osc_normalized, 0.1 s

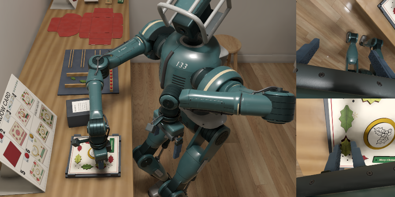R 491 68 43, -1 -2 -100, -25 -97 2, 23. L 323 263 259, 0 0 -100, 0 -100 0, 110. Base. Camera 794 830 1084, -43 -63 -65, -84 53 4

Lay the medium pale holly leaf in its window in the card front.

[-0.002, -0.003, -0.004, 0.000, 0.000, 0.000, 1.00, 0.000, 0.000, 0.000, 0.000, 0.000, 0.000, -1.00, 0.000, 0.000, 0.000]
